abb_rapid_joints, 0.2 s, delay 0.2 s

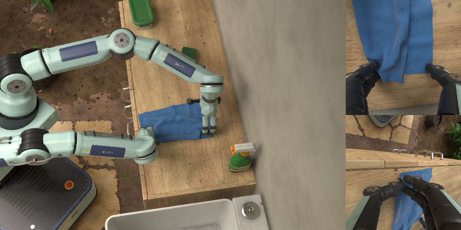R joints -48 93 -25 35 -113 -80 95, 521 403 848, -27 41 -87, -64 59 49, 0, tips 0 -6 173, 15 9 176, -15 8 176. L joints 55 67 61 53 -105 98 -85, 642 631 844, -2 2 -100, -67 74 3, 116, tips 0 68 177, 15 -70 178, -15 -70 178. Torso joints 533. Camera 1002 -119 2509, -25 36 -90, 81 59 1
T_ROB_R: MoveAbsJ [-47.8,92.8,-24.6,34.5,-113.3,-80.4,95.0], vmax, fine, tool0;
T_ROB_R: g_MoveTo 0.0;
T_ROB_R: Set_thumb [0.0,-6.0,173.0];
T_ROB_R: Set_index [15.2,8.8,176.2];
T_ROB_R: Set_middle [-15.2,8.4,176.0];
T_ROB_L: MoveAbsJ [54.8,67.1,61.5,52.5,-105.5,97.7,-84.8], vmax, fine, tool0;
T_ROB_L: g_MoveTo 115.8;
T_ROB_L: Set_thumb [0.0,68.1,177.3];
T_ROB_L: Set_index [15.2,-70.3,178.2];
T_ROB_L: Set_middle [-15.2,-70.2,178.2];
Set_torso [532.6];

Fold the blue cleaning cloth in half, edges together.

T_ROB_R: MoveAbsJ [-47.7,92.8,-24.6,34.2,-113.3,-80.7,95.2], vmax, fine, tool0;
T_ROB_R: Set_thumb [0.0,14.0,161.7];
T_ROB_R: Set_index [15.2,-9.9,167.1];
T_ROB_R: Set_middle [-15.2,-8.9,167.9];
T_ROB_L: MoveAbsJ [53.5,68.0,61.7,50.9,-107.5,99.2,-86.9], vmax, fine, tool0;
T_ROB_L: g_MoveTo 109.2;
T_ROB_L: Set_thumb [0.0,67.5,176.7];
T_ROB_L: Set_index [15.2,-64.2,178.3];
T_ROB_L: Set_middle [-15.2,-63.0,178.2];
